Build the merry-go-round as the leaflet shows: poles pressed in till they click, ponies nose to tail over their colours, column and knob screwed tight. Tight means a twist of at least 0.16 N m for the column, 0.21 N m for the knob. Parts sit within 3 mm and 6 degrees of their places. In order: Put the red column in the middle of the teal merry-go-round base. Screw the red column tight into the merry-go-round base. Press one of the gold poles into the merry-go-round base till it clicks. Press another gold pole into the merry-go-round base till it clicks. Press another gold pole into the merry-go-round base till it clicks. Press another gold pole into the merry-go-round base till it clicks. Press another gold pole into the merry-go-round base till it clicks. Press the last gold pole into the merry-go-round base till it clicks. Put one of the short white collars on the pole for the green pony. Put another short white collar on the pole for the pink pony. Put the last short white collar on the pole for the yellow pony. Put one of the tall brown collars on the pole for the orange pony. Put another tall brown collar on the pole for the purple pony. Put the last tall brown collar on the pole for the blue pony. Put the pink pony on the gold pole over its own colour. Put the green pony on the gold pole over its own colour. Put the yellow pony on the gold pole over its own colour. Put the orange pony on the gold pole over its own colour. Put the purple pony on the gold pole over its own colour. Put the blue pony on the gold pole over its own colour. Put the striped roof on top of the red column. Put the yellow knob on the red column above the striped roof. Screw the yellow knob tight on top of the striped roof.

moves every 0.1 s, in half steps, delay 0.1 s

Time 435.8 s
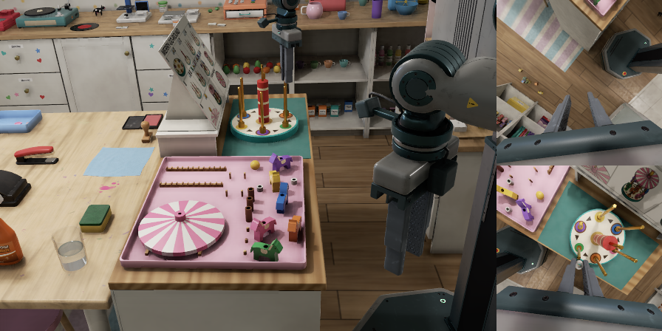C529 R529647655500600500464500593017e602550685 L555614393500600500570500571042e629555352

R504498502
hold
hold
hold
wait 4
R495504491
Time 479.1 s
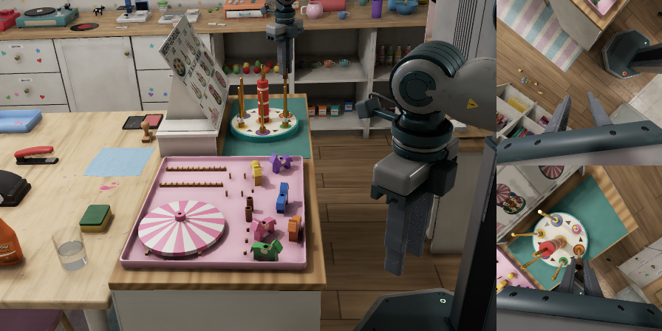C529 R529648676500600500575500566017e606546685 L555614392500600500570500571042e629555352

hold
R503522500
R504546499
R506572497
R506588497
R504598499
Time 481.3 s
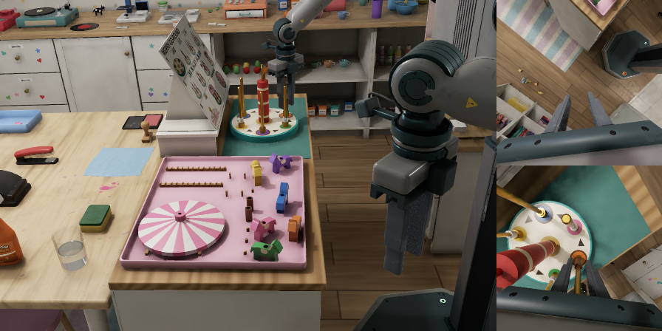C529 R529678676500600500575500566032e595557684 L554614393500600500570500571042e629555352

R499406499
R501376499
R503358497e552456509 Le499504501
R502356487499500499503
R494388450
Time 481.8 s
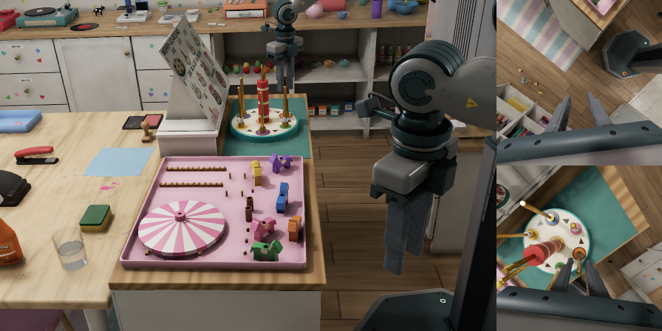C529 R528663676500600501575500566032e602550685 L554614393500600500570500571042e629555352

R486428409499498499497
R478466378499496499500
R472488362500494500500
R469496353500494500500
R468496349500494500500
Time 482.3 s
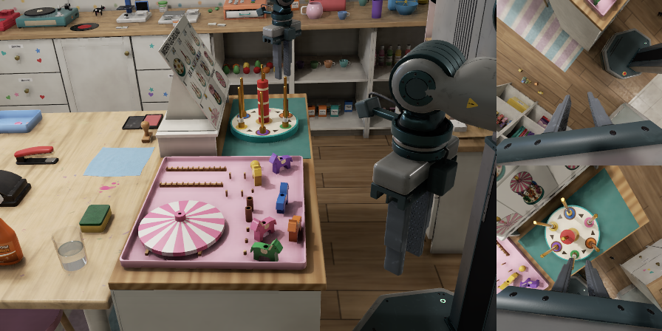C529 R525646658500600500574500567030e601550685 L554614393500600500570500571042e629555352

R469496348
R468496349500496500500e399550471
R468504352499494499500e391550463
R469512356
R468520357500494500500
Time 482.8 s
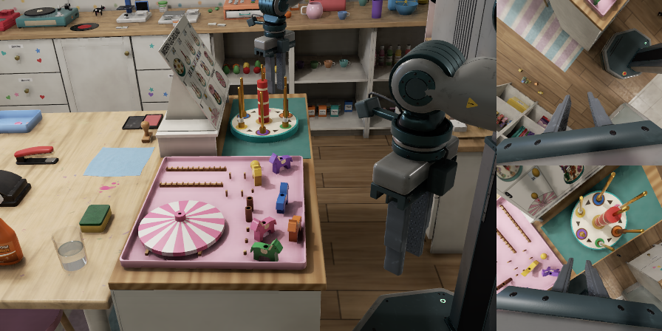C529 R519645631500600501572499569030e582560680 L555614393500600500570500571042e629555352

R465524357499494501500
R463526359
R463528359499494501500
R465530357e388556410
R468532355500494500500
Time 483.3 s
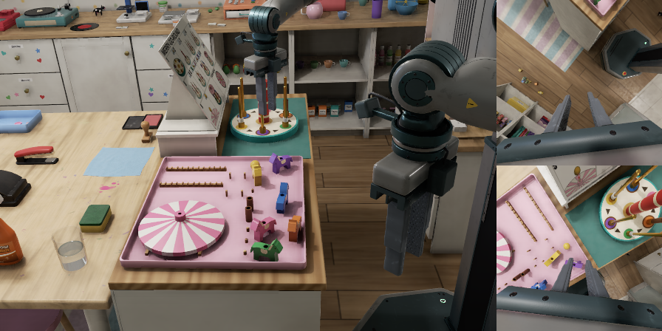C529 R511650602500600500570500572030e560572668 L554614392500600500570500571042e629555352

R469534356
R473534358500494500500
R475532362
R475528362499494501500
R473528361e427538379
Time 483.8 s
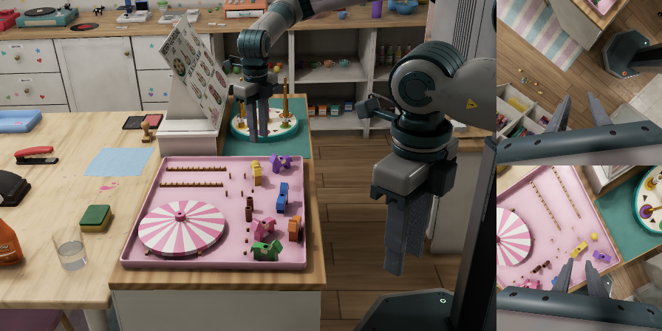C529 R504658570501600501567499575030e539583647 L554614392500600500570500571042e629555352

R472530362499494501500
R471544373
R476562393499496501500
R484576430
R491576464
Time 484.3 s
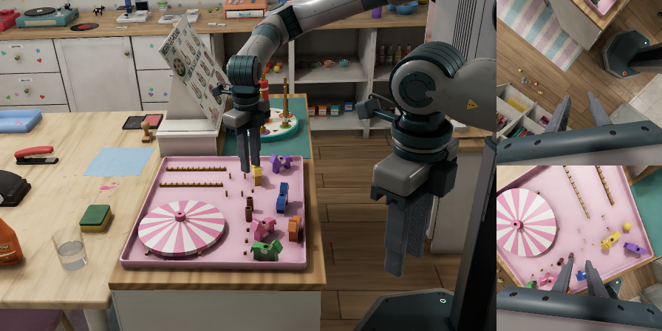C529 R498666543501600501564499577030e527591623 L554614392500600500570500571042e629554352

R495554489
R500530500
hold
hold
hold
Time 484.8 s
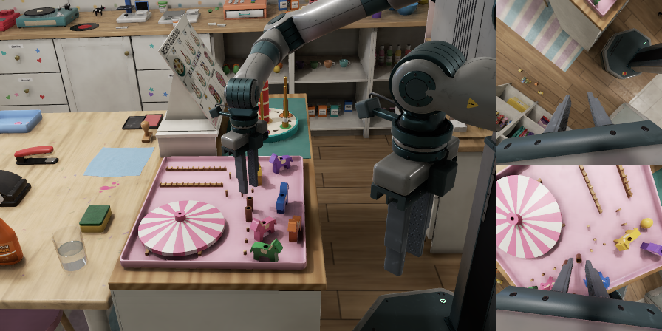C529 R496676539501600500564500577030e527597617 L555614392500600500570500571042e629554352

hold
hold
hold
R501498504
hold
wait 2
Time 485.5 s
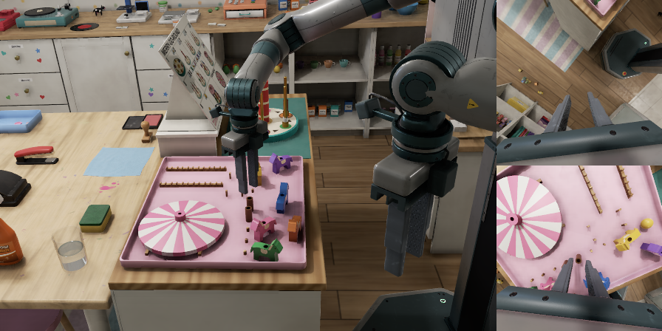C529 R496676539500600500564500577030e527597618 L555614392500600500570500571042e629554352

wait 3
R504514499
R504530496
R506546495
R504550496
R502548496
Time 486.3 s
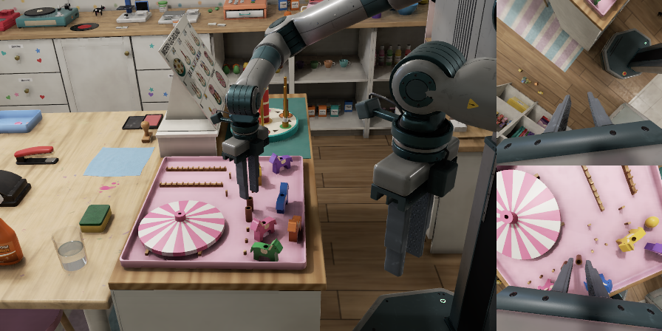C529 R497681538501600500564499577030e528599617 L555614392500600500570500571042e629554352

R501544499
R501532499
R501516501
hold
hold
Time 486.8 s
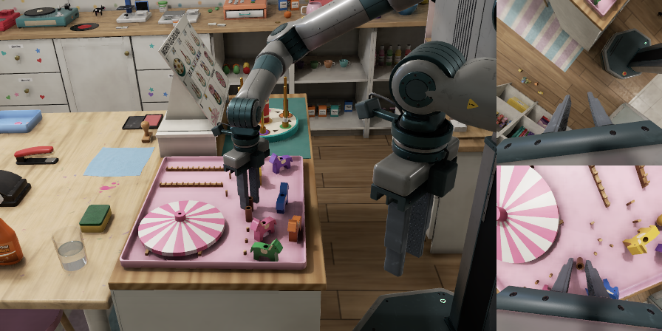C529 R497688538501600500564500577030e529603615 L555614392500600500570500571042e629554352

R501500501501500501470
hold
R501498501
hold
hold
hold
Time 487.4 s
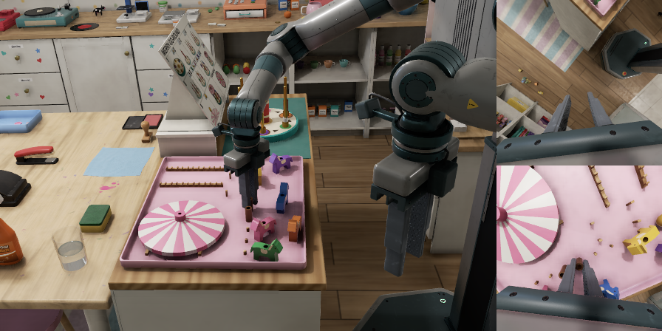C529 R497689538500600501564499577017e529603614 L555614392500600500570500571042e629554352

R503472500
R506442500e486470508
R504406504
R505382514
R507378537
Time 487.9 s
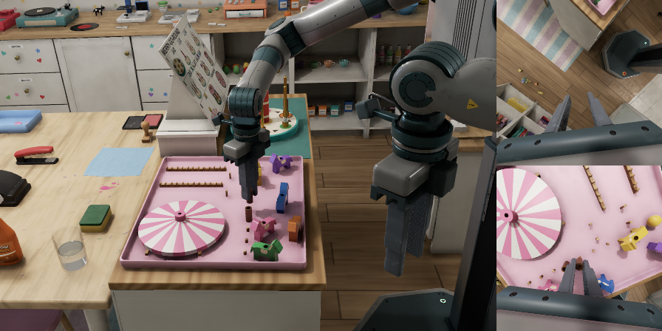C529 R497679538499600501564500577017e527599616 L554614392500600500570500571042e629554352

R511388564
R515412595
R518436618
R519452631
R518460634e557452611
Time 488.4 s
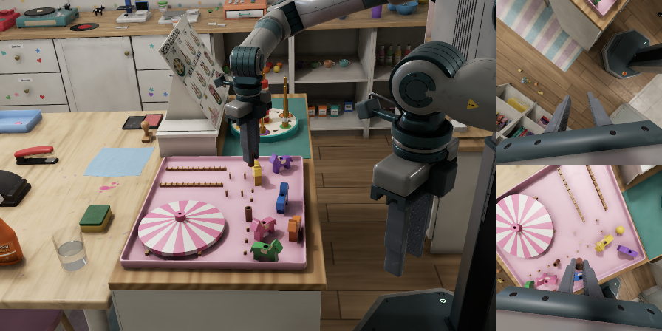C529 R499660553499600500564500577017e529588630 L555614392500600500570500571042e629554352

R520462635
R520462638
R518460639
R513460639
R514460641499498499500
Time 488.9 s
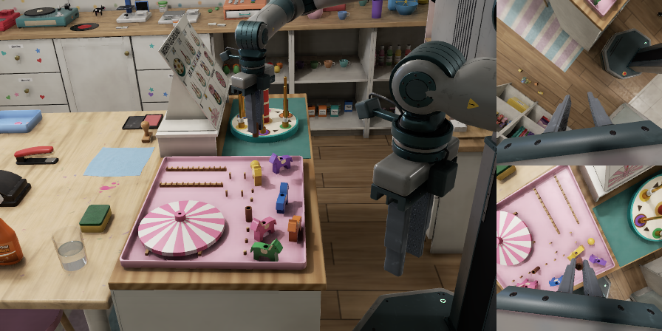C529 R503652581500600500564500577017e543579653 L555614392500600500570500571042e630554352

R515460642
R515462642
R514462641
R515468639
R520474641
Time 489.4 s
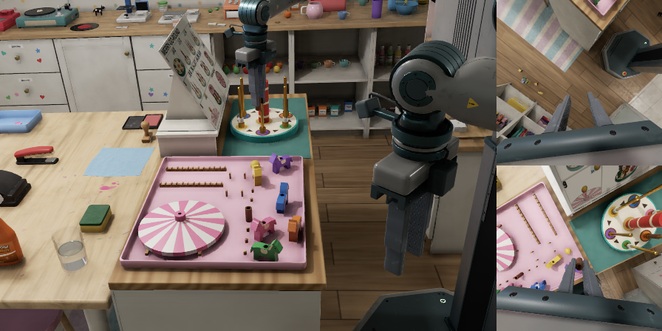C529 R505645609500600499563500578017e561569670 L555614392500600500570500571042e629554352

R524484642503500500500
R523490638
R520498621
R515502595
R509502560
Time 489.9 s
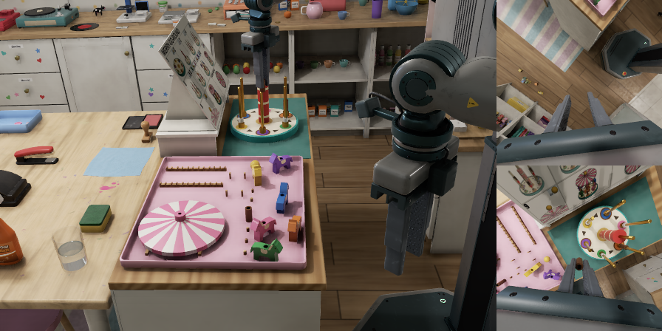C529 R509642636500600500563500578017e579560679 L555614393500600500570500571042e629554352

R505500531
hold
hold
hold
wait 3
R503498497
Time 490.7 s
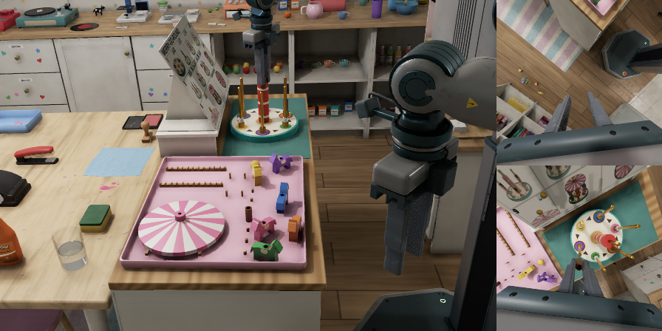C529 R510643642500600501563499578017e583559681 L555614393500600500570500571042e629555352

hold
hold
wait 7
R494506508499500501500
R488514514
R488520514
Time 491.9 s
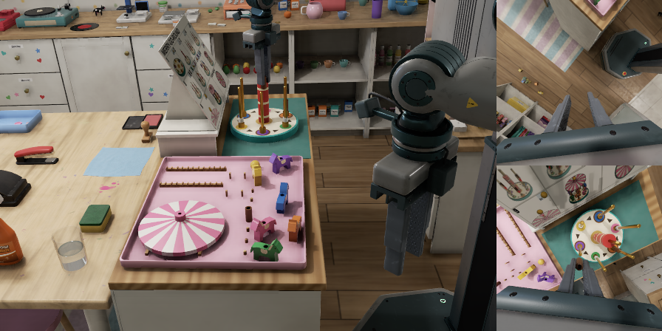C529 R509643642500600501563499578017e583559681 L555614392500600500570500571042e629555352

R491520508
R496520504
R500518503
hold
R503508500
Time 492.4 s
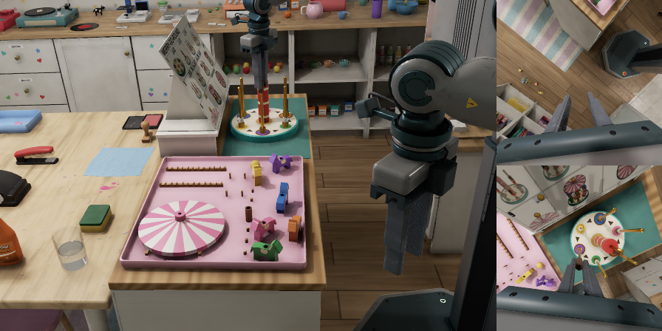C529 R507647643500600500563500578017e582560680 L554614393500600500570500571042e629555352

hold
hold
hold
R503522500
R503550500
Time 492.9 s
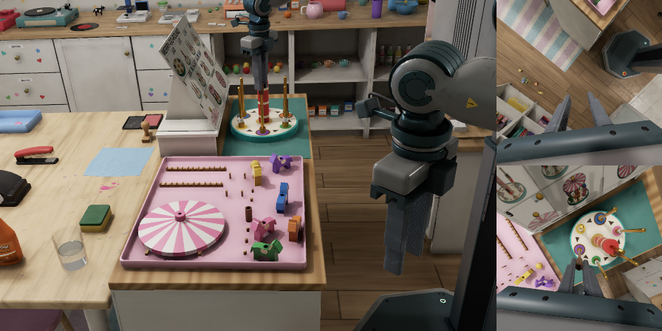C529 R507648644500600500563500578017e582560680 L554614393500600500570500571042e629555352

R503576500e482516492
R501590499e475526488
R500598500e478530488
R501600501e475536485
R501590499
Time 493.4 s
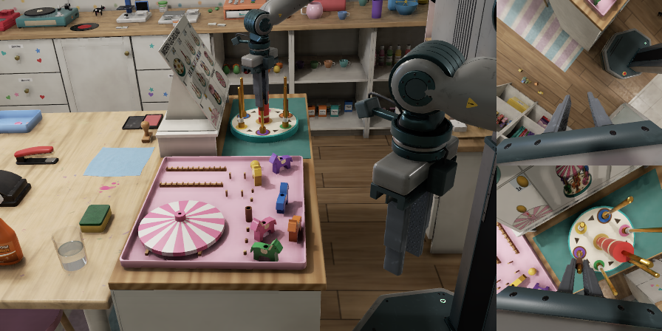C529 R507664644500600500563500578017e579564679 L554614393500600500570500571042e629555352

R501574499
R501554499
R501540499
R501524499
hold
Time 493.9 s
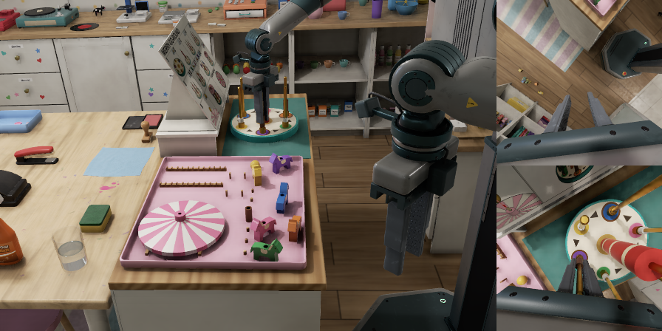C529 R507678643500600500563500578017e575570676 L554614393500600500570500571042e629555352

hold
hold
hold
R500500500
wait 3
R500500500500500500515
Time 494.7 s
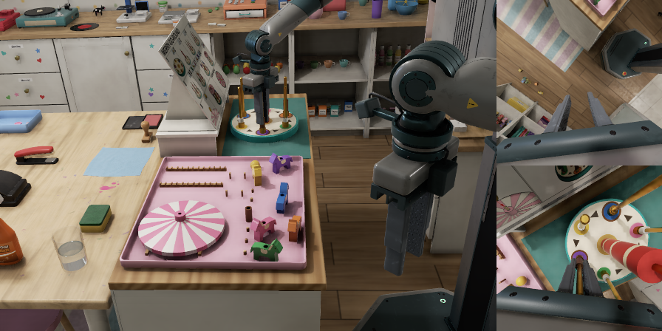C529 R507678643500600500563500578017e575570676 L555614392500600500570500571042e629555352

hold
hold
hold
R504486502
R506462500
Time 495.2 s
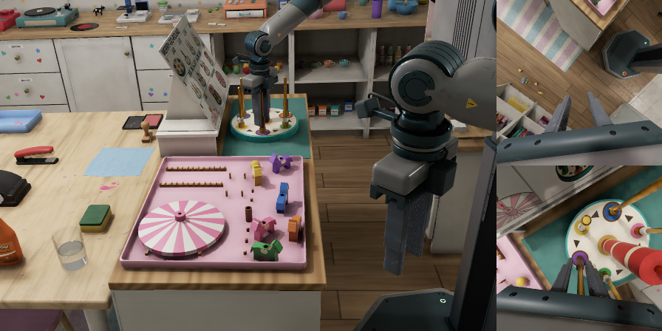C529 R507679643500600500563500578032e575571676 L554614392500600500570500571042e629555352

R503428500
R503394500
R501368499
R500354492500498500500
R499362473500490500503
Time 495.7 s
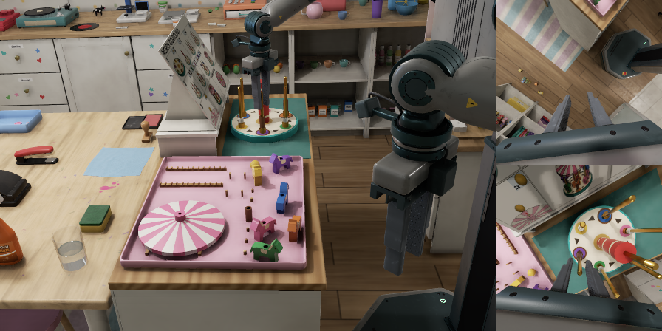C529 R507661643500600500563500578032e579565678 L555614393500600500570500571042e629555352

R498396439499476499500
R494434409499464499495
R489470384499454499500
R488494374500450500500e426526465
R488510371500450500500e418534456
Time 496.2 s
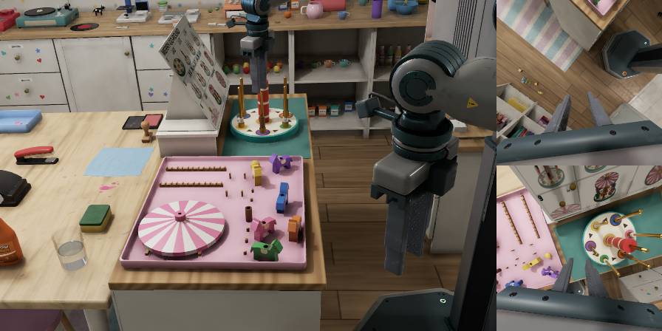C529 R506644628500600500546500589030e576562678 L555614392500600500570500571042e629555352

R490520370500450500500e411534449
R487526369500450500500
R486528368500448500500
R487528369500448500500
R488528371500448500500
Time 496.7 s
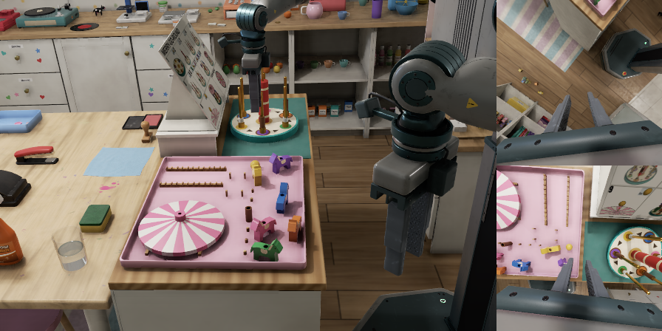C529 R503649602500600500512500599030e559569668 L555614392500600500570500571042e629555352

R490526372499450501500
R490524372499450501500
R490524370499450501500
R490522367500450500500
R489522368500450500500e423526397
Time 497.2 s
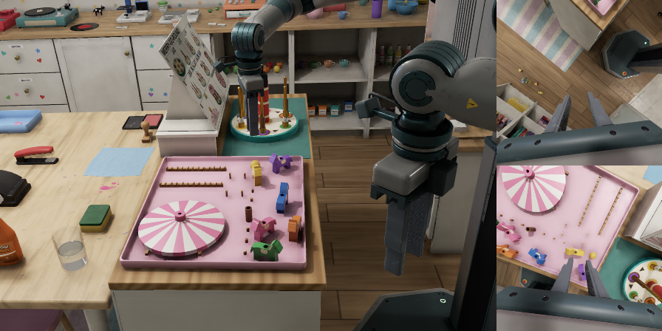C529 R500655575500600500476500597030e542578652 L555614392500600500570500571042e629555352

R487522369500448500500
R489526368499448501500
R490530367499448501500
R493528367499450501500
R494534371499452501500
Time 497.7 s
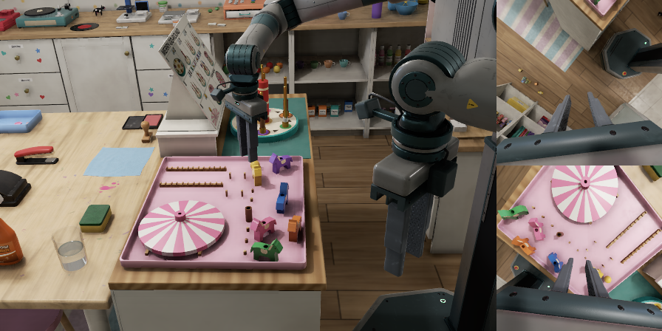C529 R497660548500600500443500582030e527583630 L555614392500600500570500571042e629554352

R495550384499456501500
R496566405499462501500
R500576439499474501500
R501568469
R502546490
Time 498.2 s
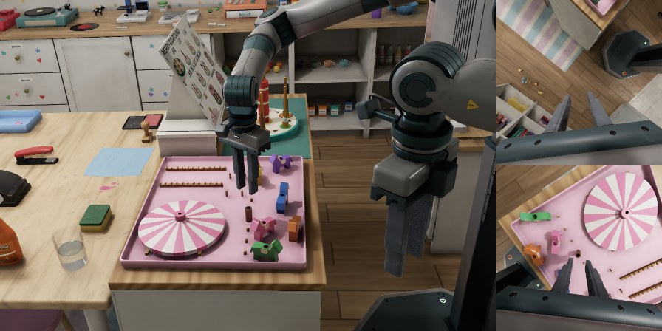C529 R496672528500600501423500564030e521590609 L554614392500600500570500571042e629554352

hold
hold
hold
R501498501
hold
hold
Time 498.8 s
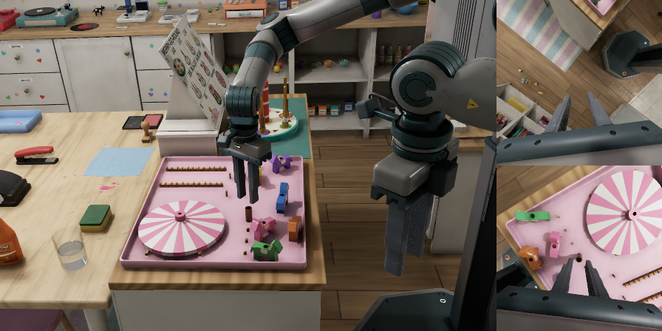C529 R496676527500600500423500563030e521593607 L555614392500600500570500571042e629554352

R501498504
hold
R501498504
hold
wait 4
R503514500
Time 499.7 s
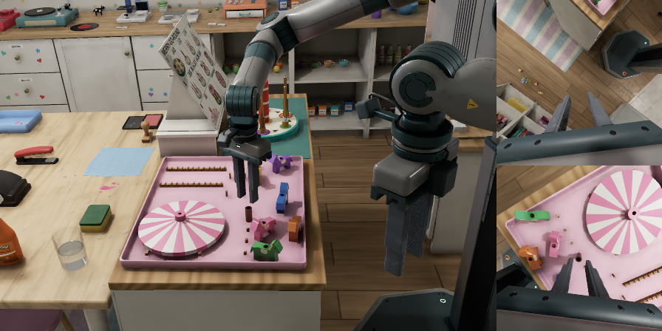C529 R496676528500600500423500563030e521593608 L555614392500600500570500571042e629554352

R503532497
R504546496
R503550497
R503548500
R501542499
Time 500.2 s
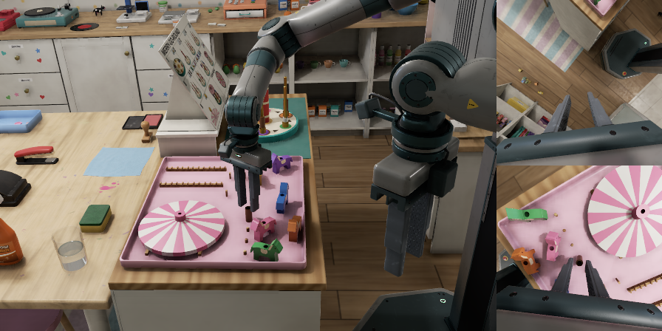C529 R496684527500600500423500563030e522597606 L555614392500600500570500571042e629554352

R501528501
hold
hold
R501500501
R501500501500500500470
hold
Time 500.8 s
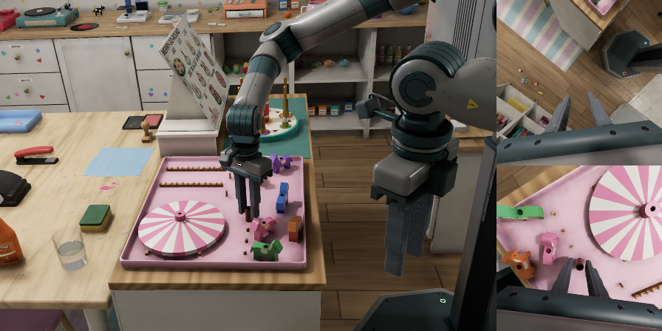C529 R496688527500600500423500563030e524599605 L555614392500600500570500571042e629554352

hold
hold
hold
hold
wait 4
R498472504
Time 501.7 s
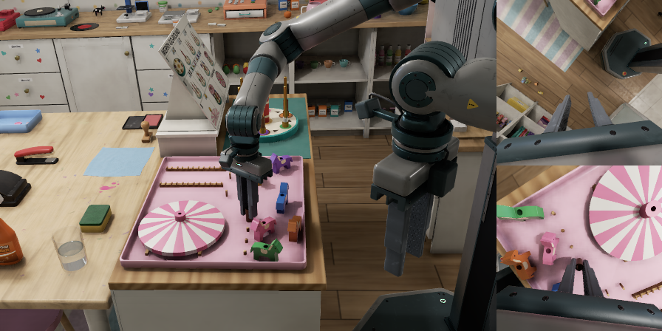C529 R496688527500600500423500563017e524600605 L555614392500600500570500571042e629554352

R498444507
R498408510e480450516
R505388517
R504382540
R508390570
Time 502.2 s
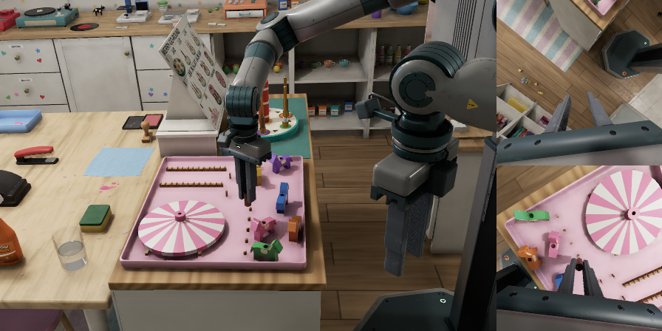C529 R496674528499600500423500563017e521593608 L555614392500600500570500571042e629554352

R504414601
R502436625
R497454640
R494462646
R497466643
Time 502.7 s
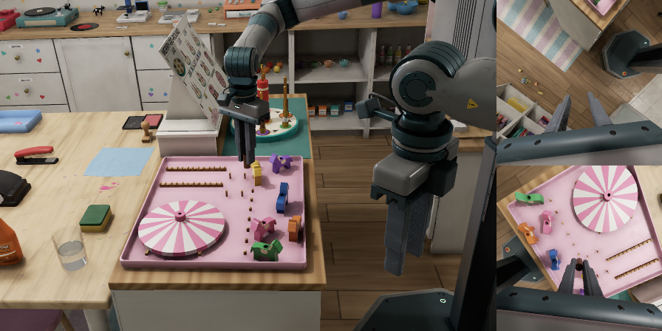C529 R496659550499600500423500563017e525582627 L555614392500600500570500571042e629554352

R500466640
R500464637e561456597
R497464637e562454590
R498466639
R498468639
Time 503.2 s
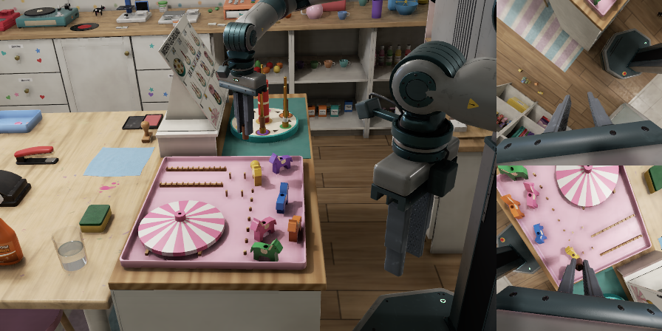C529 R495652578500600500423500563017e537574649 L555614392500600500570500571042e630554352

R496468639
R493466638
R493468638
R494470640
R498472644
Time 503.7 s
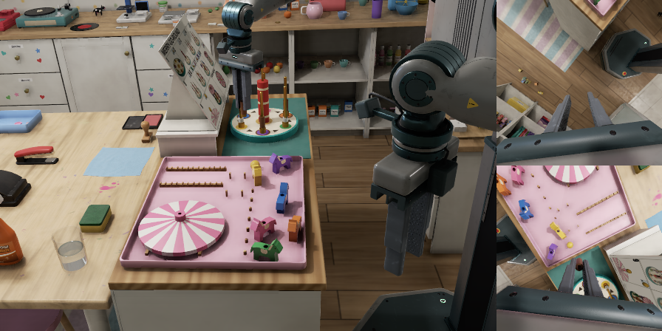C529 R494646606500600500423500563017e552567664 L555614392500600500570500571042e629554352

R502474649
R504480647
R503488646
R500494646e551476528
R498498647
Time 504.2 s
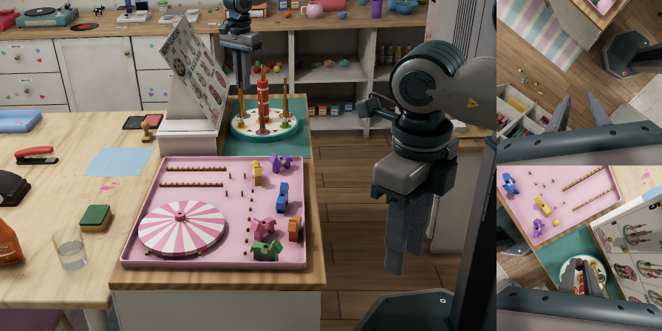C529 R493642632500600499423500563017e567562674 L555614392500600500570500571042e629554352

R495498650
R495498650
R498502647
R501504639501498501500
R502504619
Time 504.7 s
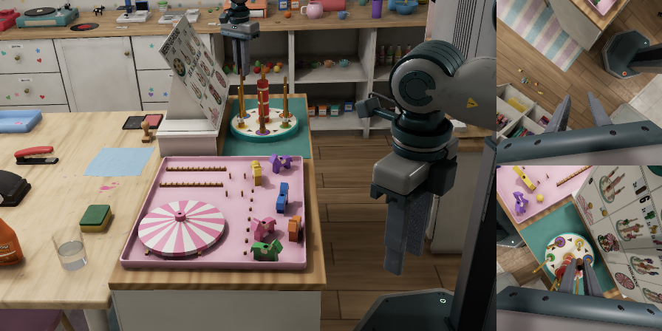C529 R492643665500600499423501563017e575559678 L554614393500600500570500571042e629555352

R500502593
R500500558
hold
hold
R503498503
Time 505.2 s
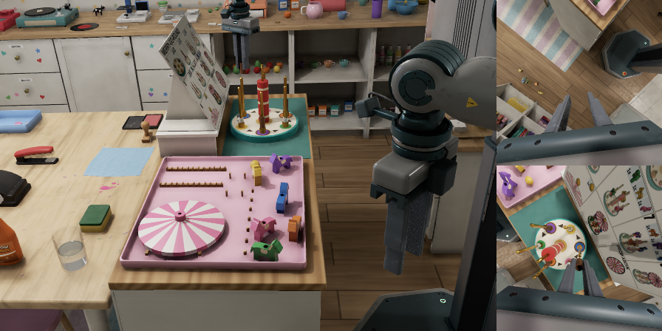C529 R492643680500600499422500563017e576559678 L554614393500600500570500571042e629555352

hold
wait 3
R502498496
hold
hold
R503498497
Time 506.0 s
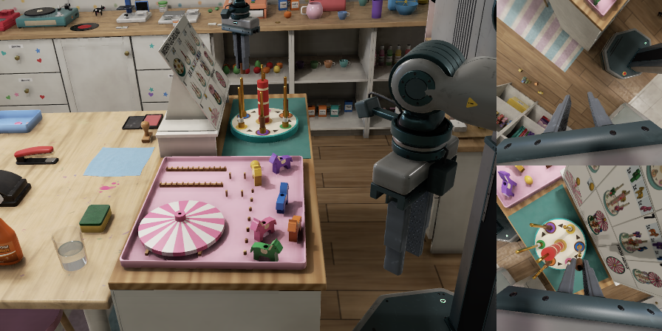C529 R492643680500600500422500563017e576559678 L554614393500600500570500571042e629555352

hold
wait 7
R496506493
R489512486
R489520486
R495522491
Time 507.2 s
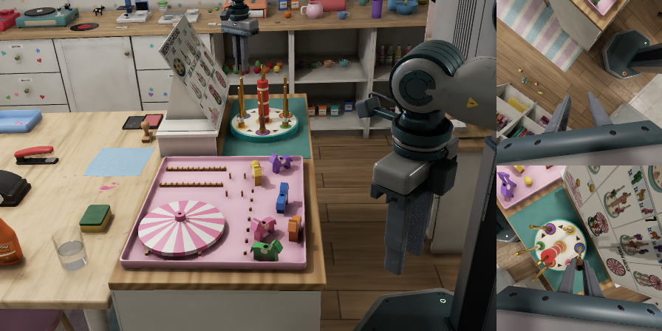C529 R491645679500600500422500563017e575559678 L555614393500600500570500571042e629555352

hold
hold
hold
hold
hold
R501522499
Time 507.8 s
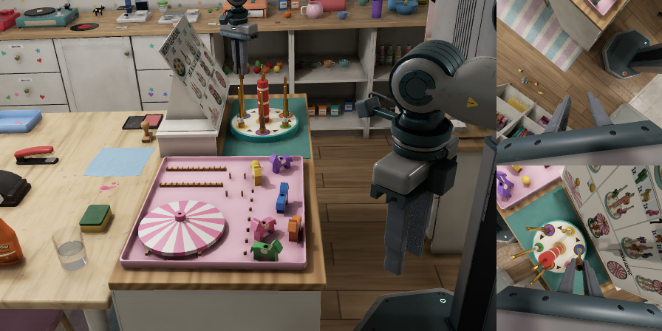C529 R491647678500600500422500563017e574560677 L555614393500600500570500571042e629555352

R500546500
R500574500
R499590501
R501600499
R503600500e471534481
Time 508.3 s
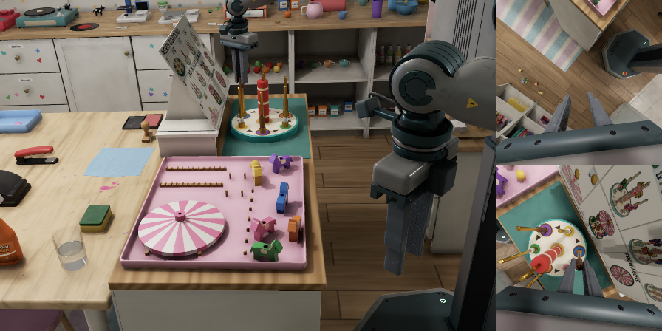C529 R490657678500600500422500563017e571564676 L555614393500600500570500571042e629555352

R504590502
R504574502501500501500
R503554503
R501538501
R501522501
